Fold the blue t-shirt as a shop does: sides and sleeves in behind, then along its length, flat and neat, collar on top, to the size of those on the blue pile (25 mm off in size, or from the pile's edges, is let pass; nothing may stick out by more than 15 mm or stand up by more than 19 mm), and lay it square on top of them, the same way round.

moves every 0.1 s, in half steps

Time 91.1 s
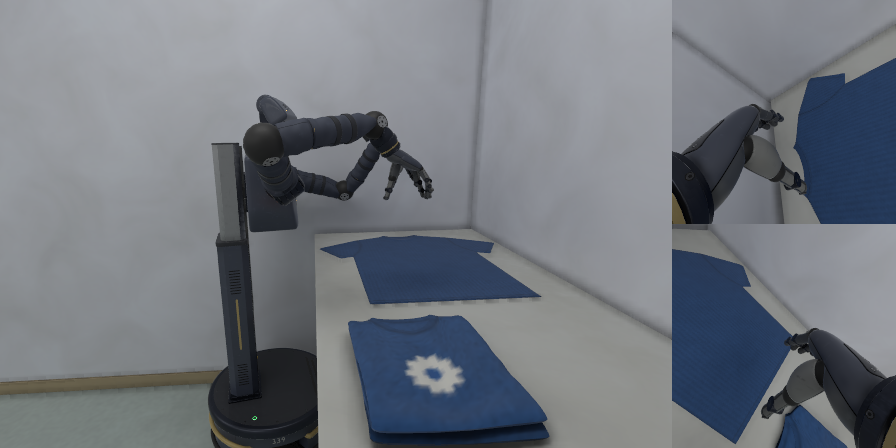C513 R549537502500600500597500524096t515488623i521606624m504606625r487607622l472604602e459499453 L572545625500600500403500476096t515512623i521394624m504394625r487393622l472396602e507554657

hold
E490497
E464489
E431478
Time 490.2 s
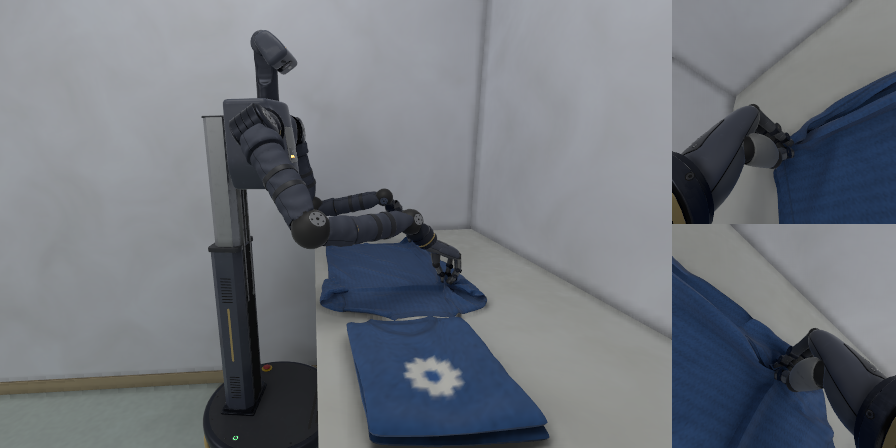C513 R581601499510599501599490513000t516540625i522552626m503550625r488547622l473549609e483549452 L579602612510599502403510480000t515463625i521449626m502449627r487453622l472451610e473568625

R498518502500504500500 L500512496
R498512502
R500504500500502500500 L500502498
hold
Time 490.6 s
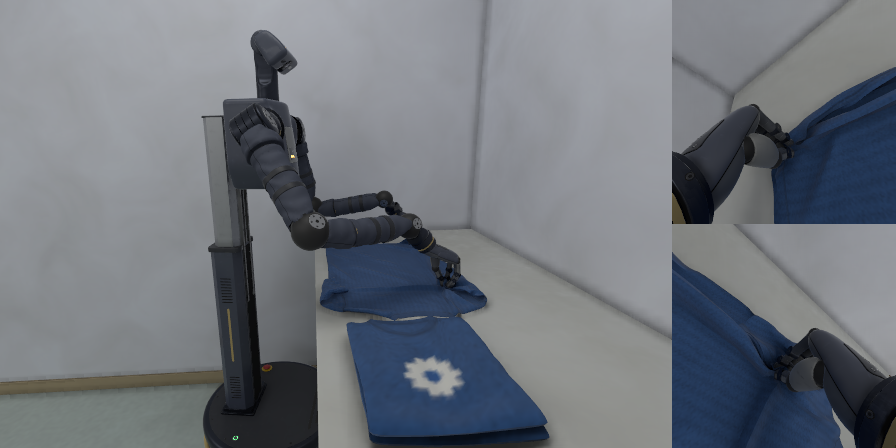C513 R580603499510599501599490511000t515540625i522552626m503550625r488547622l473549609e483550453 L579603611510599502403511480000t515463625i521449626m502449627r487453622l472451610e472568624

R500500500
hold
Rt505538479i497476489 Lt505458478
Rt503526487i498486493m501498497r499506501l498506501 Lt503470486i499512494m503506495r500494500l499495500
Rt500501497i499504499m501512500r499513501l498517501 Lt501495496i500494499m502491498r499484501l498485501
Rt500483500i499517500m501521501r499522500l499523500 Lt500513499i499482500m501485499r499477500l500479500
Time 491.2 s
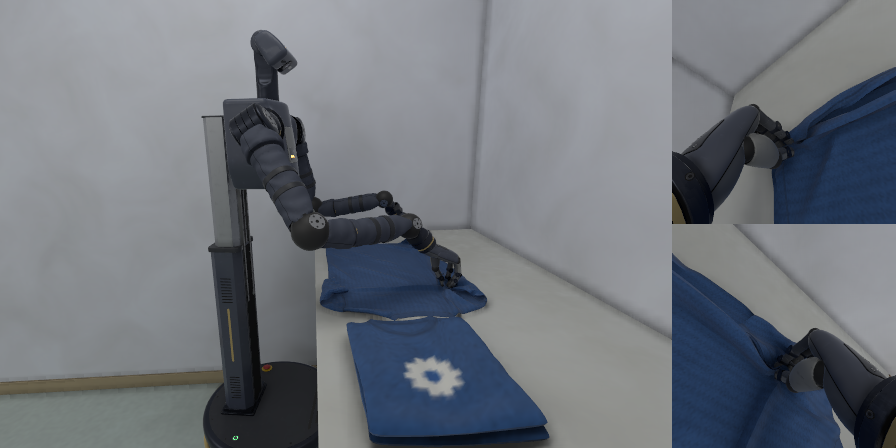C513 R580603499510599501599490511000t515541624i522555626m504553624r487553622l471556610e483550453 L579603611510599502403510480002t516462625i522446626m503445626r487446622l471445610e473568624

Rt500479501i499517500m501517501r500517500l501516499 Lt499519500i499481500m501483499r501482500
Rt500482501i500515499m500512500r501509499l501510499 Li499484499m501486499r501490499
R500498500t500493500i500506499m500505500r501505499l501505500 Lt500507500i500494499m500493499l501494499
Rt500499500 Li500499500m500498500
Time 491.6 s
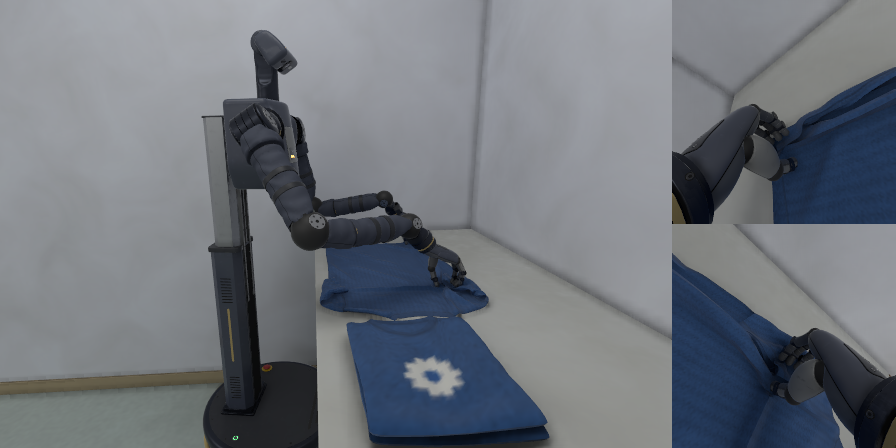C513 R580603499510599501599490511037t515521624i521572625m504572625r487570621l472574609e483550453 L579603611510599502403510480038t515479624i521427625m504427625r487428622l472428609e473568624

Rr500503500 Lr500499500
Lm500501500
Lm500501500
hold
L500498500
hold
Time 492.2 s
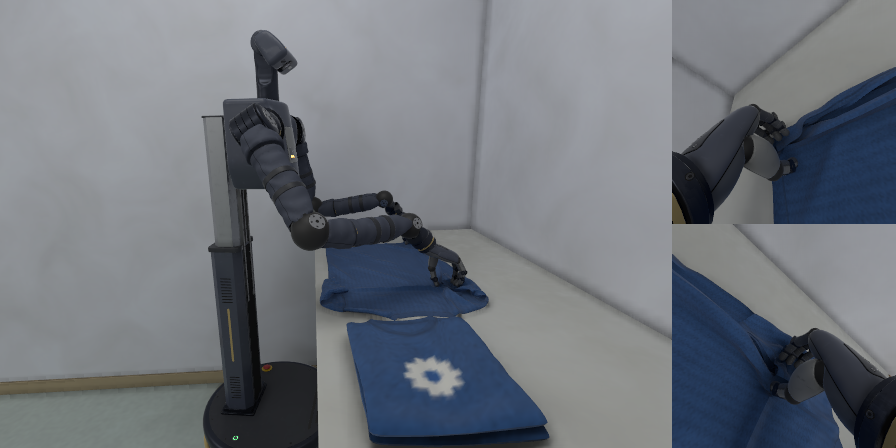C513 R581603499510599501599490511037t515521624i521573625m504573625r487573621l472575610e483550453 L579603611510599502403510480037t515479624i521427626m504428625r487427622l472425609e473568624

hold
R500498500
L500498500
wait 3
R500498500 L500498500
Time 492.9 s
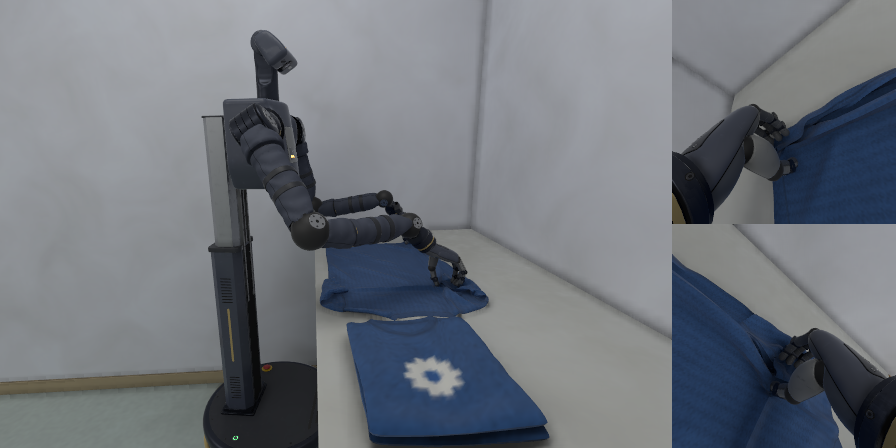C513 R581603499510599501599490511037t515521624i521573625m504573625r487573621l472575610e483550453 L579603611510599502403510480037t515479624i521427626m504428625r487427622l472425609e473568624

R498490500 L498490500
R498482500 L498482500
R498476500 L498476500
R498474500 L498474500e507494509
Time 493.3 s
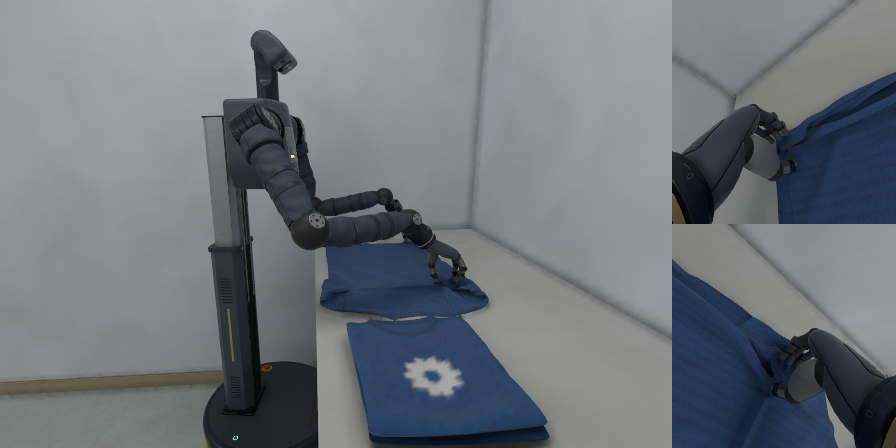C513 R580600499510599501599490511037t515521624i521573625m504573625r487573621l472575610e483549452 L579600611510599502403511480037t515479624i521427626m504428625r487427622l472425609e473568625

R498474498 L498474500
R498478500 L500478500
R500488500 L500488500
hold
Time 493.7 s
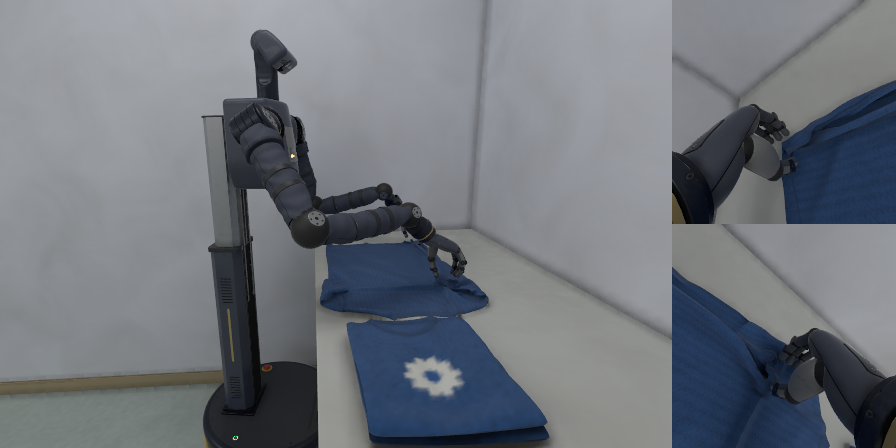C513 R580595499510599501599490511037t515521624i521573625m504573625r487573621l472575610e483548451 L579595611510599502403511480037t515479624i521427626m504428625r487427622l472425609e474567626

hold
hold
R510500497500500502500t500506500i500495500m500495500r500495500l500496500 L490500503498502504500
R521502492500500504500 L478502506499504508500
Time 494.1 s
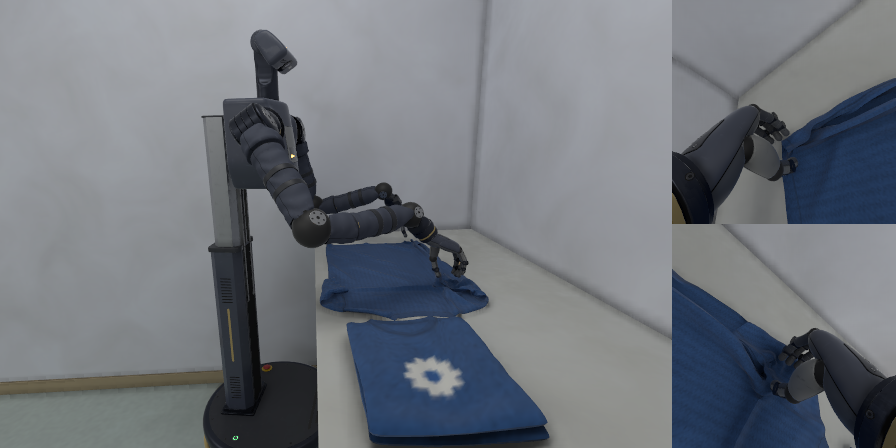C513 R581595498509600501599491511031t515524625i521570625m504570625r487570621l472573610e484548451 L577595611508600501402508481037t515479624i521427626m504428625r487427622l472425609e474567626

R531504489499500506500i500495500m500495500r500495500l500496500 L475504508499506510500
R531510489499500506500t500504499m500499500l500497500 L472506506499506512500
R523512492499500506500t501513497i500494499m500497499 L472510506497508514500
R514516495500500506500t500503500i500498500m500499500 L474514506497508514500
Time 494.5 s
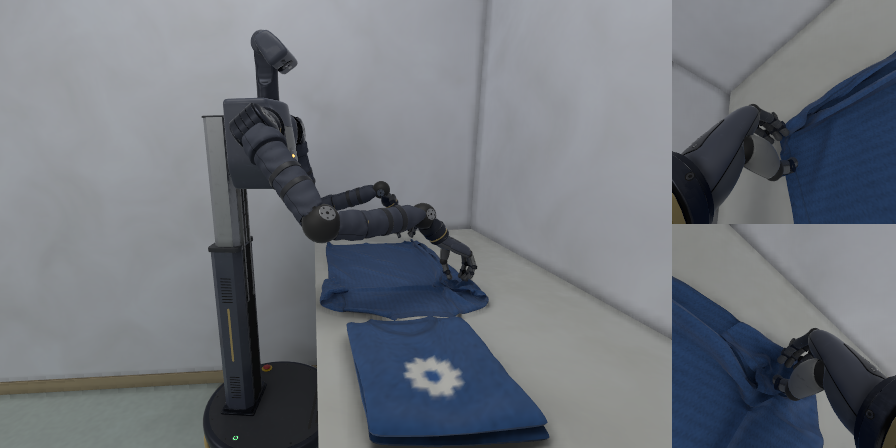C513 R587598496504600501599496511016t516534623i521564625m504566625r487567621l472570610e490546454 L571597613499600500401499486037t515479624i521427626m504428625r487427622l472425609e472566630

R506522498t499496501i500501500 L478518504499506510500
R502528500 L482524499499504506500
R500528500 L488528499498502504500
R498522500 L492528499
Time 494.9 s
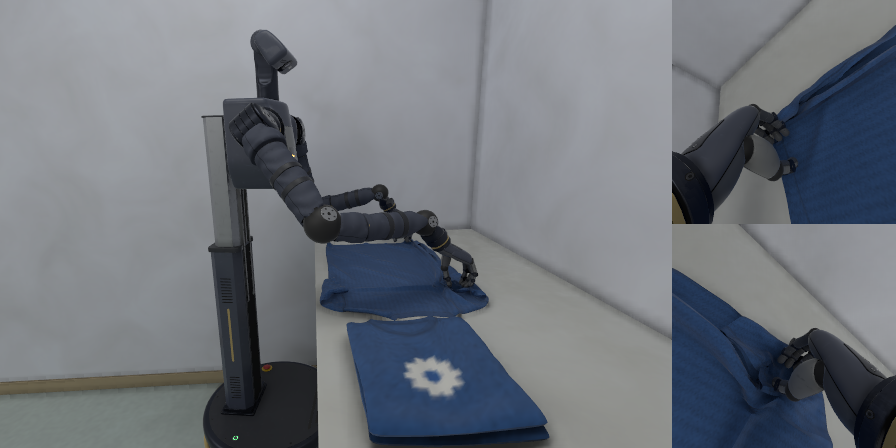C513 R588602496503600501599497511024t515528624i521566625m504566625r487567621l472569610e490547456 L568602613495600499401495489037t515479624i521427626m504428625r487427622l472425609e470566631

R498514498 L496518498
L498506500
R500500500
R500500500
Rt500504500i500497500m500496500r500496500l500495500 L502500500
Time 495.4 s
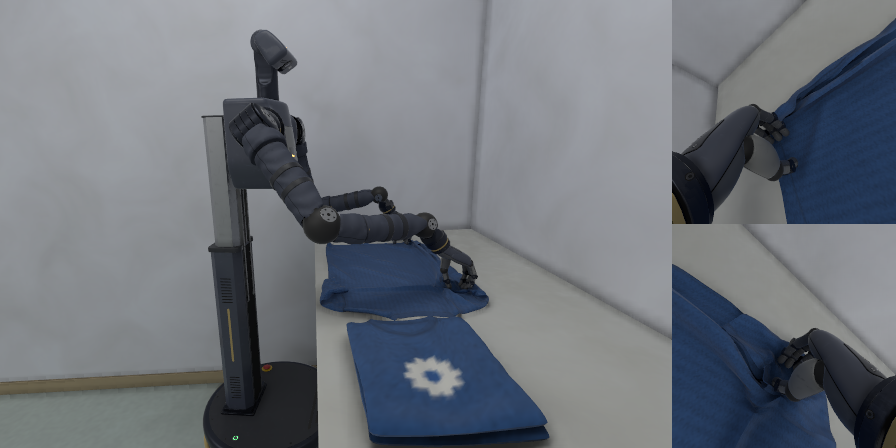C513 R587604496504600501599496511024t515528624i521566625m504566625r487567621l472569610e490547457 L567604613495600499401494488037t515479624i521427626m504428625r487427622l472425609e469567631

Rt500505500i500496500m500495500r500495500 L510500501
Rt500505500i500496500m500495500r500495500l500494500 L520500502
Rt500505500i500496500m500495500r500495500l500494500 L528498502
Rt500504500i500496500m500495500r500495500l500494500 L532500503
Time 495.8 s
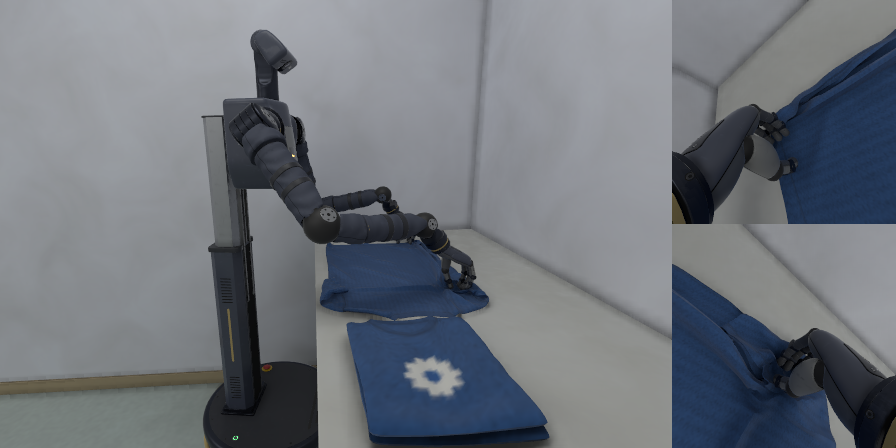C513 R587604496504600501599496511012t515534624i521561625m504559625r487560622l472561610e490547457 L572604613495600499401494488037t515479624i521427626m504428625r487427622l472425609e472566630

Rt500505500i500496500m500495500r500495500l501494500 L537498505
Rt500505500i500495500m500495500r500495500l501494500 L541498505
R500498500t500505500i500495500m500495500r500495500l500494500 L545500504
Rt500505500i500495500m500495500r500495500l500494499 L545500504
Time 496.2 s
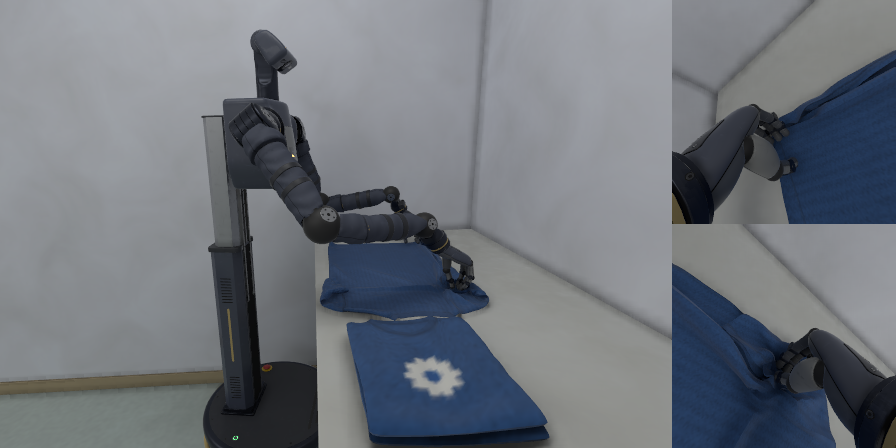C513 R587604496504600501599496511001t515539625i521556626m504553626r487553622l472553610e490547457 L581604614494600499401494488037t515479624i521428625m504428625r487427622l472425609e480564629

Rt500506500i500495500m500495500r500495500l500495499 L545500504
Rt500507499i500494499m500494499r500495500 L545500506
Rt500508499i500493499r500496500l500498500 L545498506
Rt500504499i500493499 L543498504
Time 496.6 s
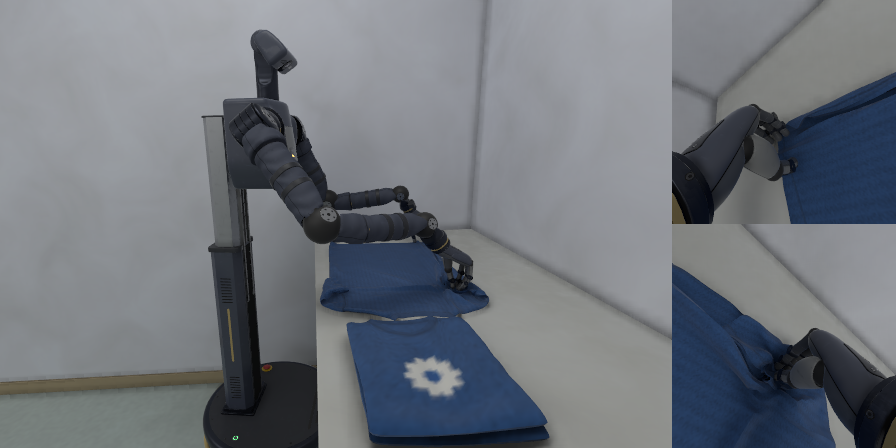C513 R587604496504600501599496511000t515539626i521553626m504551627r487548622l472549609e490547457 L591604615494600499401494488037t515479624i521428625m504428625r487427622l472425609e489561627

Rt501512496 L539500505
Rt503530489i498485494m501490496 L533500505
Rt505543480i497479490m501487493 L528498504
Rt506545477i498477489m501486493 L524498504
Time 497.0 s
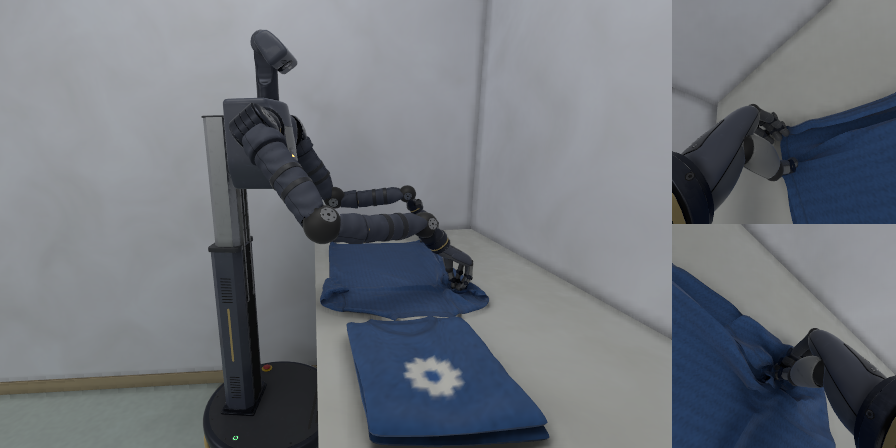C513 R587604496504600501599496511000t514541626i520551626m505550627r487547622l472549609e490547457 L597604616494600499401494489037t515479624i521428625m504428625r487427622l472425609e496558626

Rt506544477m501486492 L514500503
hold
Rt506534480m502490494
hold
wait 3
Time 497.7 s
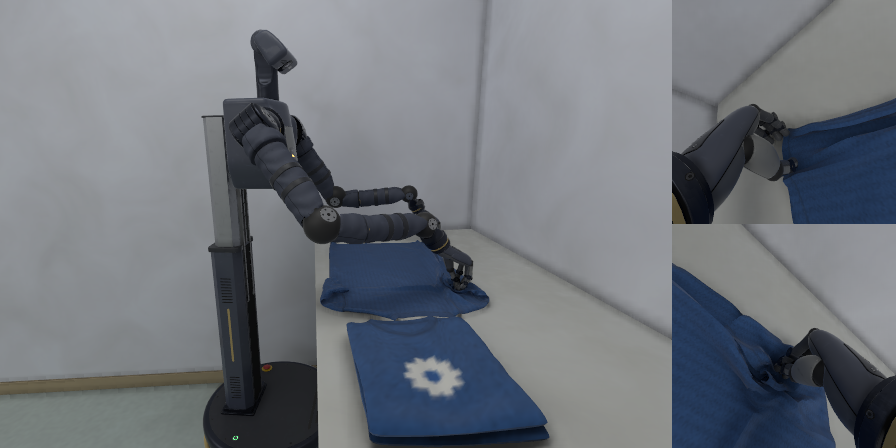C513 R587604496504600501599496511000t513551623i522550625m503546625r487547622l472549609e490547457 L599604616495600499401495488037t515479624i521428626m504428625r487427622l472425609e498557625

L500496500502500498500
L500490500501500494500
L502488500501500492500
L504488500501500492500
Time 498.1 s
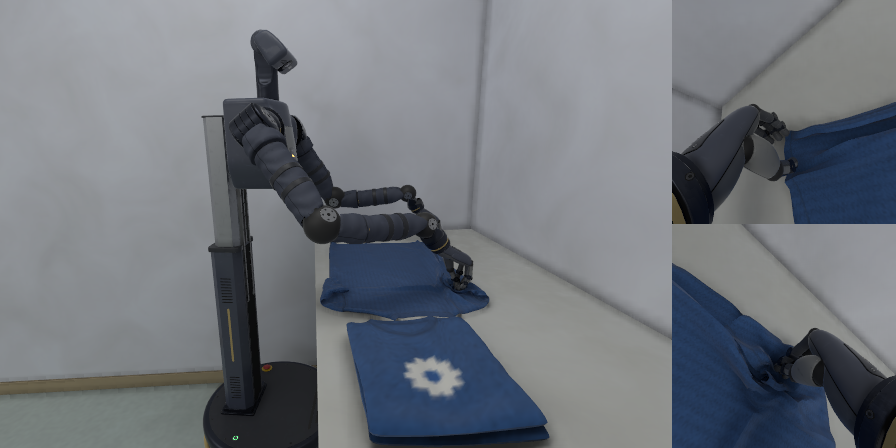C513 R587604496504600501599496511000t513551623i522550625m503546625r487547622l472549609e490547457 L599602616499600500401499489037t515479624i521428626m504428625r487427622l472425609e496558625

L508490501501500492500
L512494501501500490500
L520500502499500492500
L524506502500500496500
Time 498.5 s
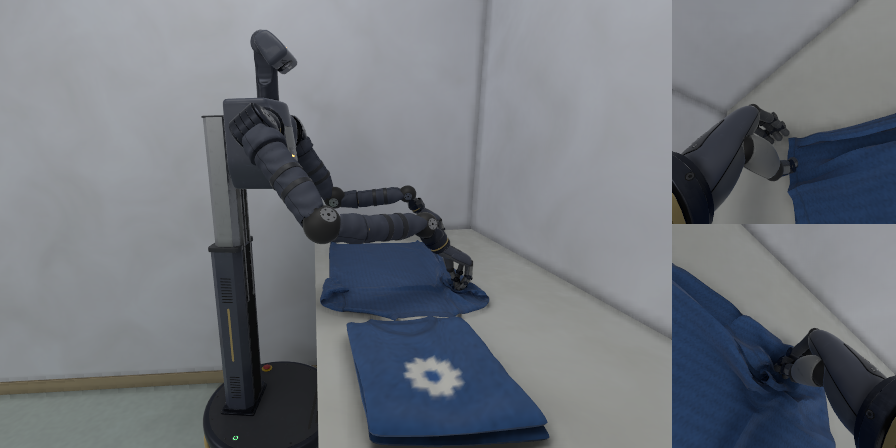C513 R587604496504600501599496511000t513551623i522550625m503546625r487547622l472549609e490547457 L603601617505600500401505489037t515479624i521428626m504428625r487427622l472425609e496558625

L516510501
L504516498
L498520498
L496520500
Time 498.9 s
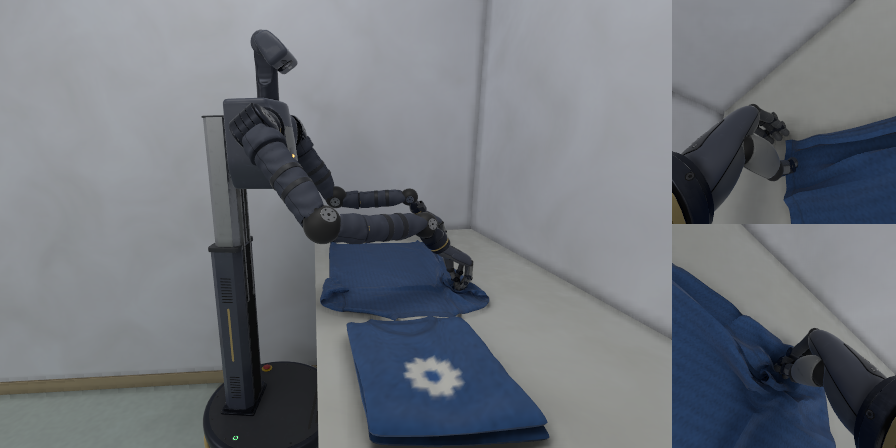C513 R587604496504600501599496511000t513551623i522550625m503546625r487547622l472549609e490547457 L604605617505600500401505489037t515479624i521428626m504428625r487427622l472425609e498557624

L498514500
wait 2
Li500501500r500501500l500501500
Lt500495500i500505500m500505500r500505500l500505500
Li500505500l500506500
